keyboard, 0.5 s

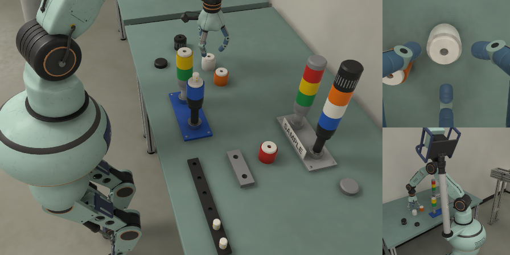R 74 719 1074, 0 100 0, 51 0 86, 63, tips 0 -40 147, 34 20 146, -34 20 146. Base. Camera 804, 1 73 69, 100 -1 0

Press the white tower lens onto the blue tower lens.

> d2 f49 s4
